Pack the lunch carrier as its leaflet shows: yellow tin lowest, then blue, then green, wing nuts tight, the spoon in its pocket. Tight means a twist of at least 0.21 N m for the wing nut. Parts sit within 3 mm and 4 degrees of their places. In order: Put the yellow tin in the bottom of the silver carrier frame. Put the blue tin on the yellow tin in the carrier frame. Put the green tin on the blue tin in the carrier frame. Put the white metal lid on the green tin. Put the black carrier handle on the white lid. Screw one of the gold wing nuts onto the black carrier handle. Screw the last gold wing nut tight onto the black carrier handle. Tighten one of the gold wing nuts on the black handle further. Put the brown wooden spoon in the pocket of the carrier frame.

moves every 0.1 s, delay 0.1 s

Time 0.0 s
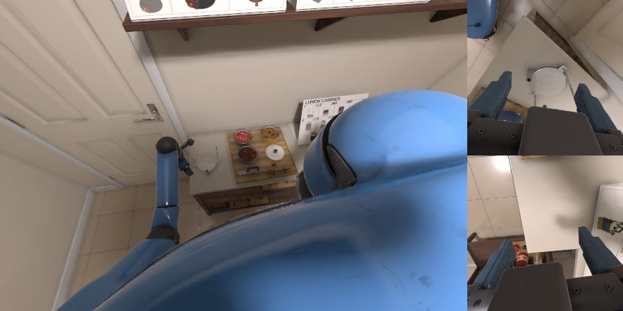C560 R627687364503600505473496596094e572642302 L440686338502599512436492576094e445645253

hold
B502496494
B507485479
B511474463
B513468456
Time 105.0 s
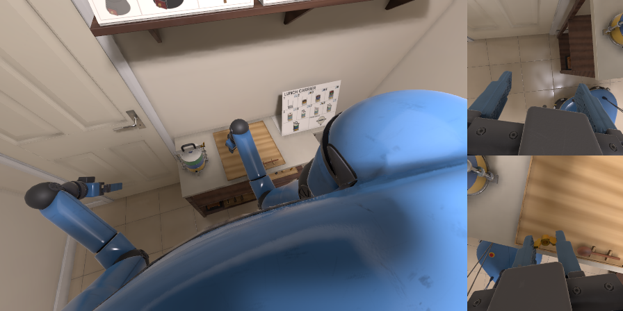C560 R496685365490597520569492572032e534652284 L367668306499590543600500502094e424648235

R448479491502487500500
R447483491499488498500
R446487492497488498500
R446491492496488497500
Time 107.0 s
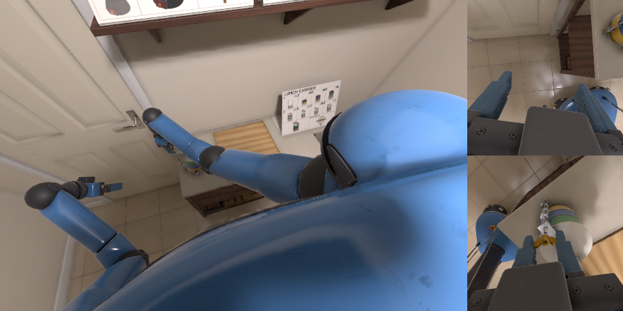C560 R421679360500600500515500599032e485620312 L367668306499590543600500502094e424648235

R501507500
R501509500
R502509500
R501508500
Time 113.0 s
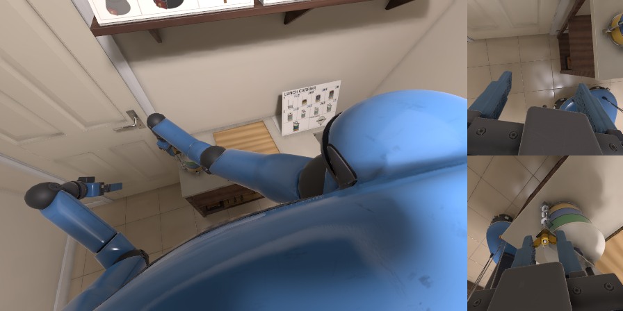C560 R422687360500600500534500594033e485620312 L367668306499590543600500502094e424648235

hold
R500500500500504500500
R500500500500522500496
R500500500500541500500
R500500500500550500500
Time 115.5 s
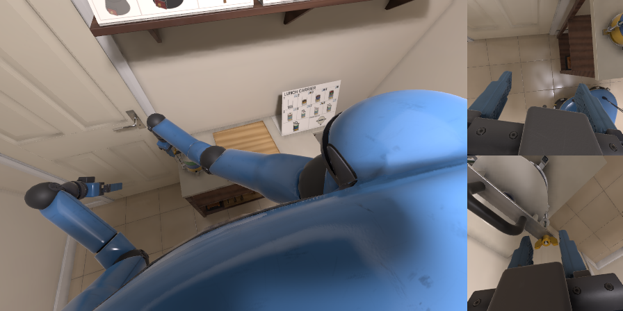C560 R422687360500600500469500405040e485620312 L367668306499590543600500502094e424648235

R500499499500459500500
R500499499500450500500
R500500500500449500500
R500500500500449500500
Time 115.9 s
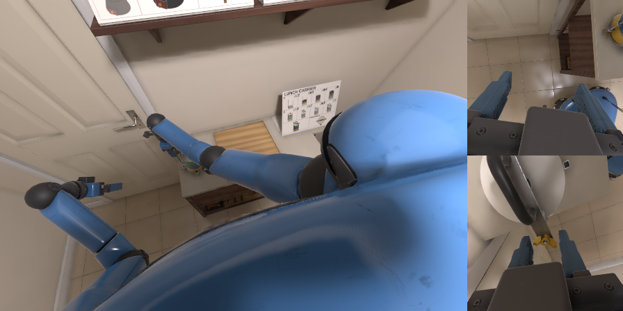C560 R422687360500600500529500404040e485619312 L367668306499590543600500502094e424648235

R500500500500448500500
R501500499500448500500
R501499500500448500500
R501499500500448500500
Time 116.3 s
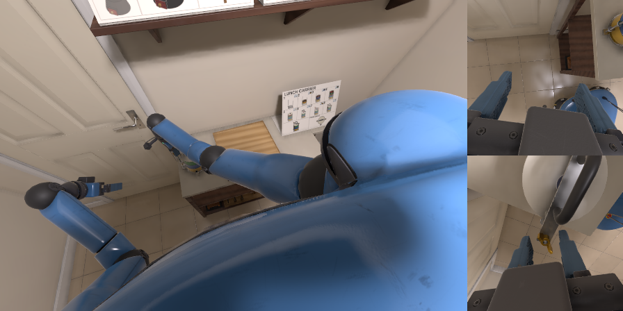C560 R422687360500600500588500453040e485620312 L367668306499590543600500502094e424648235

R500500500500449500500
R500500499500449500500
R500499500500448500500
R500500500500448500500
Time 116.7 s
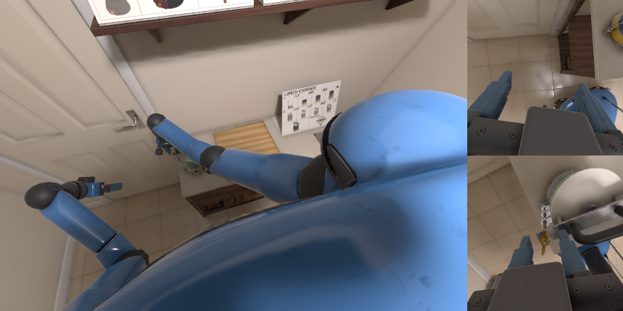C560 R422687360500600500596500529040e485620312 L367668306499590543600500502094e424648235

R501500500500449500500
R501499500500448500500
R500499500500452500488
R500500500501470500500
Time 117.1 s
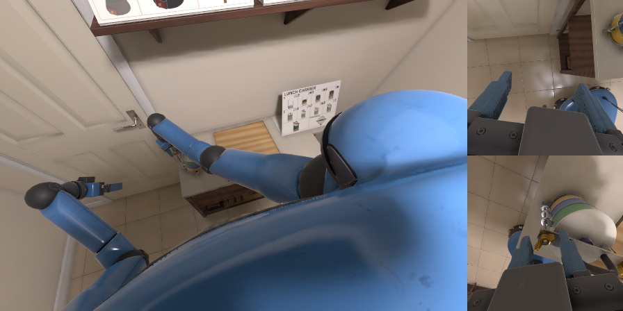C560 R422687360500600499548500588040e485619312 L367668306499590543600500502094e424648235

hold
R500500500500499500500
hold
hold
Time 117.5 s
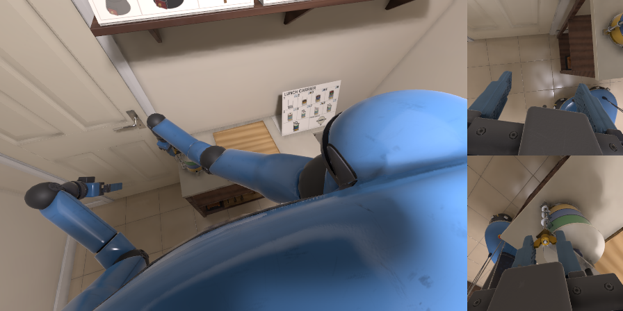C560 R422687360500600500532500595032e485619312 L367668306499590543600500502094e424648235

hold
hold
R500500500500522500500
R500500500500544500500
R500500500500551500500
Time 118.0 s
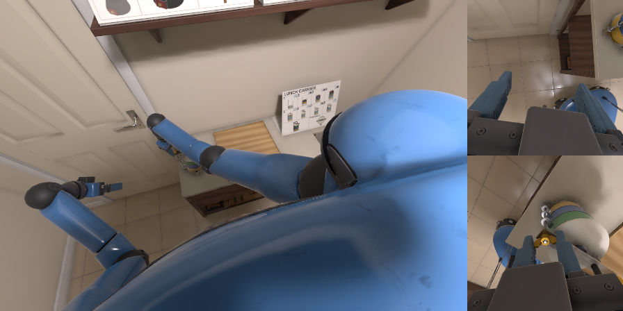C560 R422687360500600500561500579032e485619312 L367668306499590543600500502094e424648235

R500500500500551500500
R500500500500552500500
R500500500500552500500
R501500500500552500500
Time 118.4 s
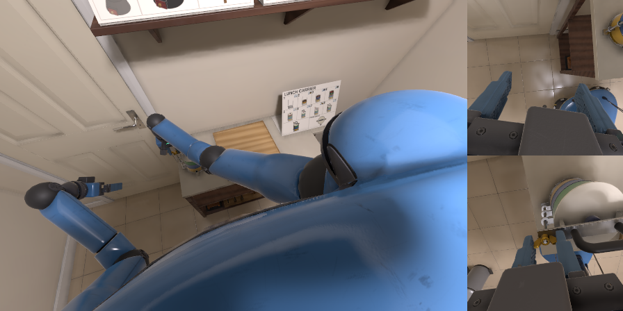C560 R422687360500600500599500514032e485619312 L367668306499590543600500502094e424648235

R501500500500552500500
R501500500500551500500
R501500500500551500500
R501500500500552500500
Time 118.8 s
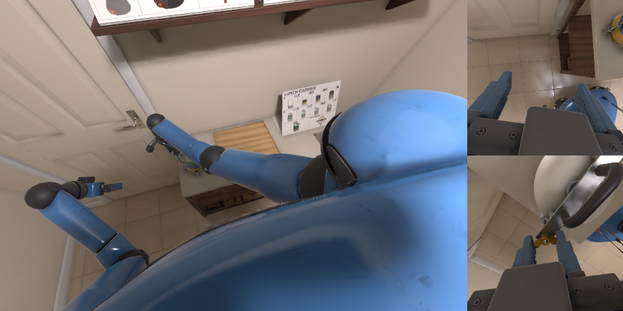C560 R422687360500600500580500440032e485619312 L367668306499590543600500502094e424648235

R501500500500552500500
R501500500500551500500
R501500500500552500500
R501500500500552500500
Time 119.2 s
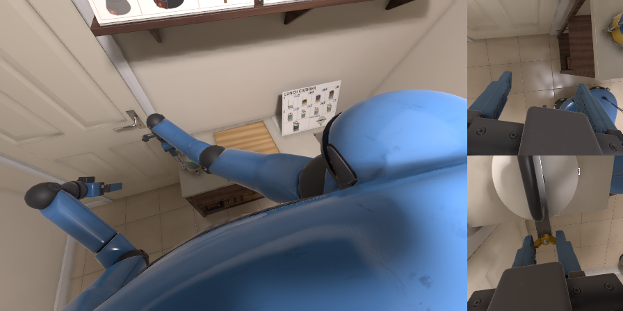C560 R421687360500600500514500401032e485619312 L367668306499590543600500502094e424648235

R501500500500548500514
R501500500500530500508
hold
R501500500500502500500
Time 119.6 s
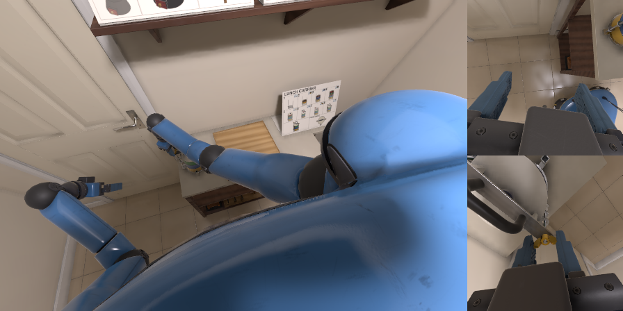C560 R421687360500600500468500405032e485619312 L367668306499590543600500502094e424648235

hold
hold
R500499500500496500500
R500499499500477500500
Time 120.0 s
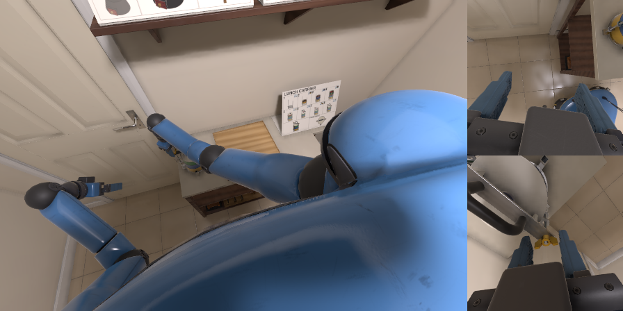C560 R422687360500600500470500405040e485619312 L367668306499590543600500502094e424648235

R500499499500458500500
R500500499500449500500
R500500500500448500500
R500500500500448500500
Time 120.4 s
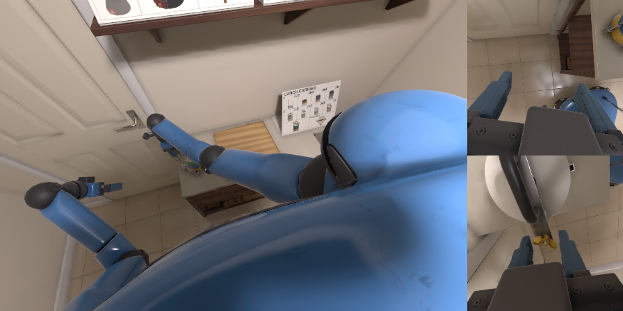C560 R422687360500600500539500408040e485619312 L367668306499590543600500502094e424648235

R500499500500448500500
R501499500500447500500
R501500499500448500500
R501500499500448500500
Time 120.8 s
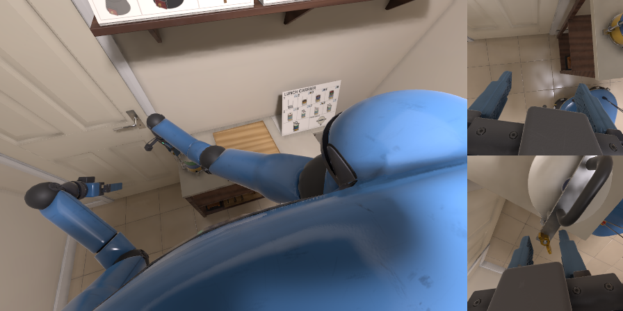C560 R422687360500600500593500463040e485620312 L367668306499590543600500502094e424648235

R500500500500447500500
R500500500500448500500
R500499500500448500500
R501499500500448500500
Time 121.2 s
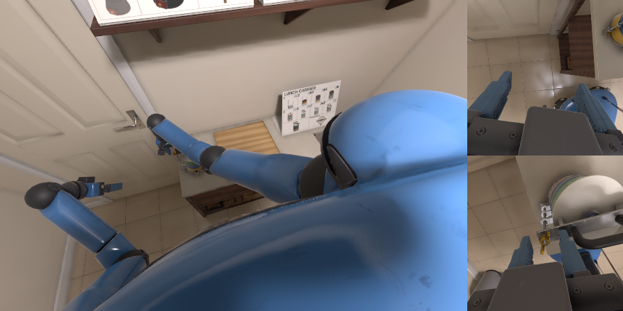C560 R422687360500600500591500540040e485620312 L367668306499590543600500502094e424648235

R501500500500448500500
R500500500500447500500
R500500500500451500500
R500499500500470500500
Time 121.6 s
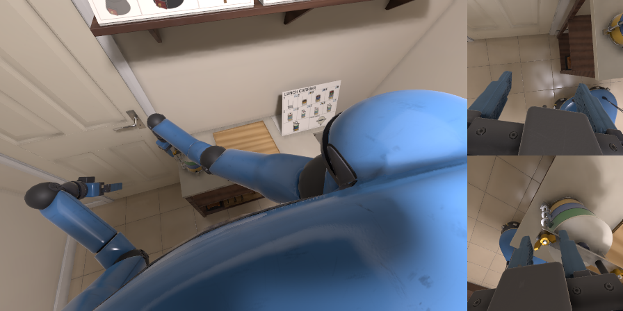C560 R422687360500600500537500593040e485620312 L367668306499590543600500502094e424648235

hold
hold
R500500500500500500488
hold
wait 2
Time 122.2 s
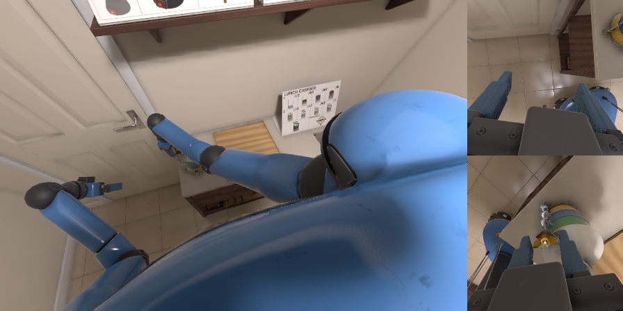C560 R422687360500600500528500596040e485619312 L367668306499590543600500502094e424648235

hold
hold
R501499500500504500500
R501499500500522500500
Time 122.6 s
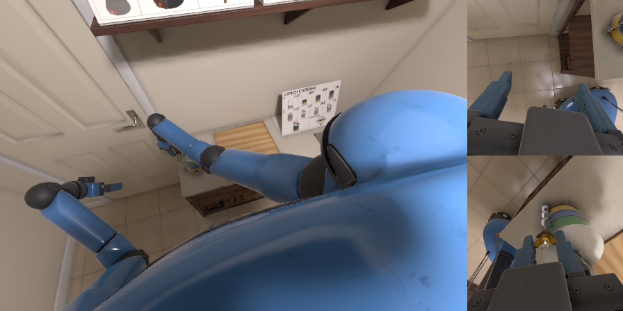C560 R422687360500600500529500596032e485619312 L367668306499590543600500502094e424648235

R500499500500541500500
R500499500500550500500
R500499500500552499500
R500499500500553499500
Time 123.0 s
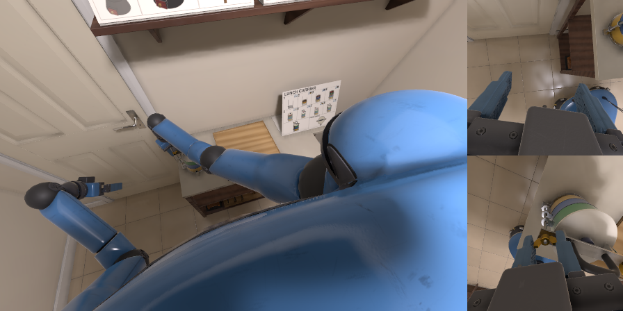C560 R422687360500600500579500561032e485619312 L367668306499590543600500502094e424648235

R500499500500553500500
R501500500500552500500
R501500500500552500500
R501500500500552500500
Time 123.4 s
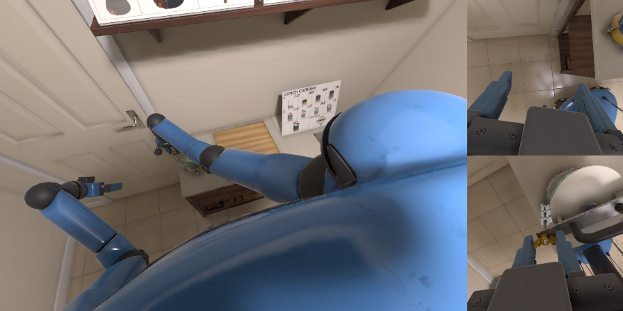C560 R422687360500600500599500487032e485619312 L367668306499590543600500502094e424648235

R501499500500553500500
R501499500500553500500
R501500500500552500500
R501499500500552499500
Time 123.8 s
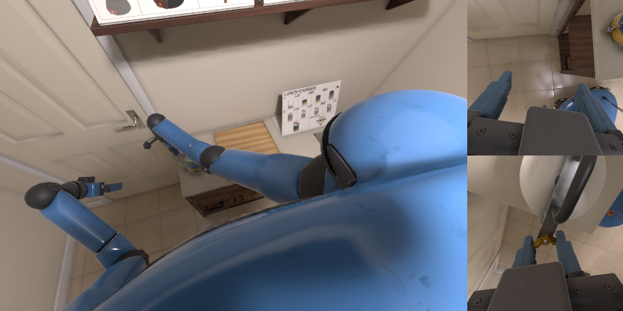C560 R422687360500600500560500420032e485619312 L367668306499590543600500502094e424648235

R501499500500552499500
R501499500500552500500
R501499500500549500514
R501499500500531500508
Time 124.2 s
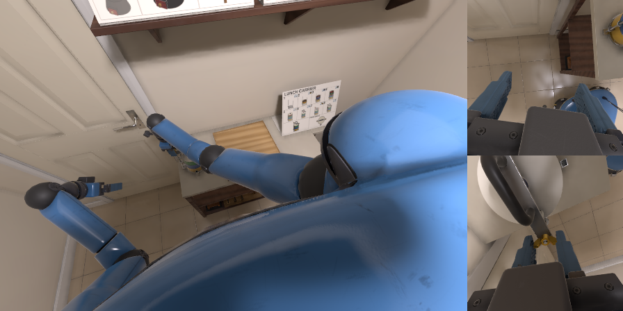C560 R422687360500600500486500401032e485619312 L367668306499590543600500502094e425648235

hold
hold
R501500499500496500500
R500500499500478500500
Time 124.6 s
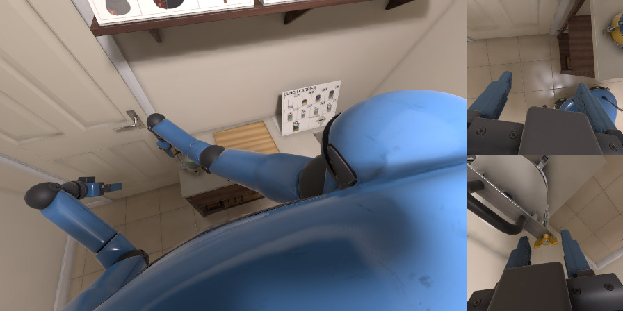C560 R422687360500600500469500405040e485619312 L367668306499590543600500502094e424648235

R500500500500459500500
R500500500500450500500
R500500500500448500500
R500499499500448500500
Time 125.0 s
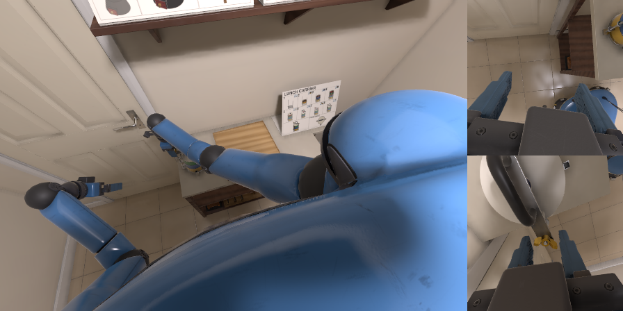C560 R422687360500600500529500404040e485619312 L367668306499590543600500502094e424648235

R500499499500448500500
R501500500500449500500
R501500500500449500500
R500500500500448500500
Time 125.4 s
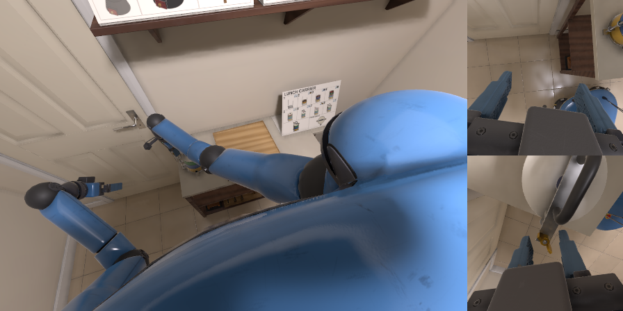C560 R422687360500600500588500452040e485619312 L367668306499590543600500502094e424648235

R500500500500448500500
R500499500500448500500
R501499499500448500500
R501499499500449500500
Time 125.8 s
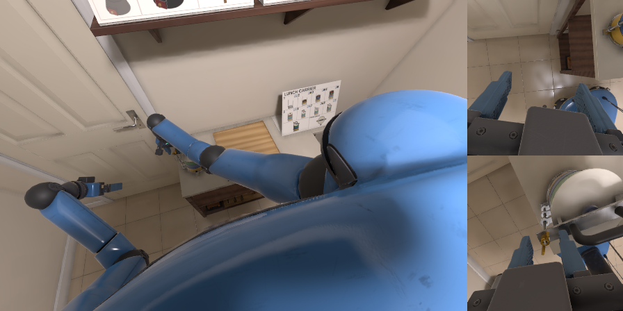C560 R422687360500600500596500529040e485620312 L367668306499590543600500502094e424648235

R500500500500449500500
R500500500500448500500
R500500500500452500488
R500500500500471500500
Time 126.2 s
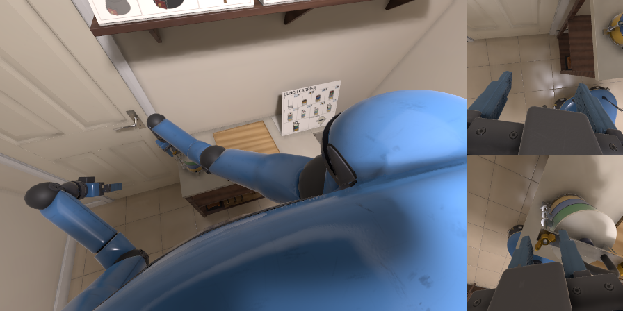C560 R422687360500600500541500591040e485619312 L367668306499590543600500502094e424648235

R500499500500490500500
hold
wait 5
R501499499
hold
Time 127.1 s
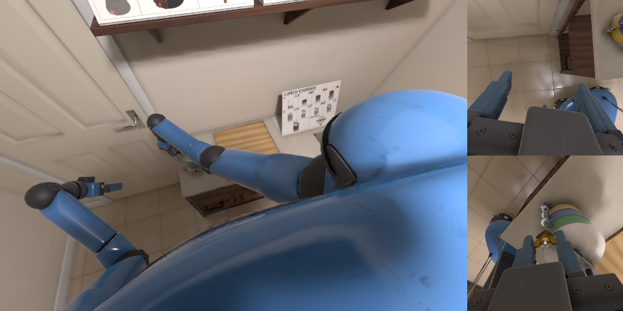C560 R422687360500600500532500595032e485620312 L367668306499590543600500502094e424648235

hold
hold
R501498499500522500500
R501499499500543500500
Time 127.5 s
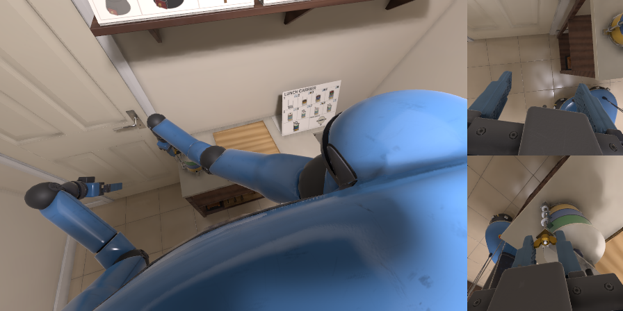C560 R422687360500600500544500590032e486620312 L367668306499590543600500502094e424648235

R501499499500551500500
R501498499500552500500
R501499499500552500500
R501499499500552500500
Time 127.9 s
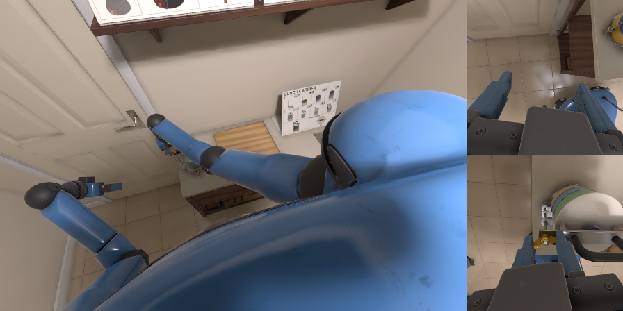C560 R422687360500600500595500533032e486620312 L367668306499590543600500502094e425648235

R501498499500552500500
R501498499500552500500
R501498500500551500500
R501498500500551500500
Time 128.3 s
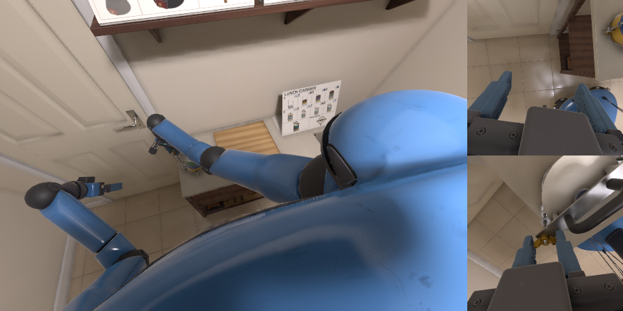C560 R422687360500600500590500456032e486620312 L367668305499590543600500502094e425648235

R502499500500552500500
R502499500500552500500
R502499500500552500500
R502498499500552500500
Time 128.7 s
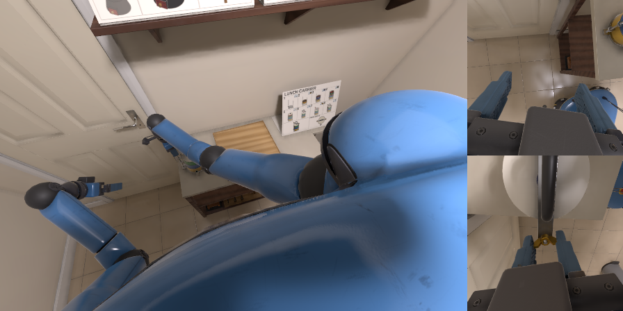C560 R422687360500600500523500403032e485619312 L367668306499590543600500502094e425648235

R502498499500552500500
R502499500500548500514
R502498500500530500508
hold
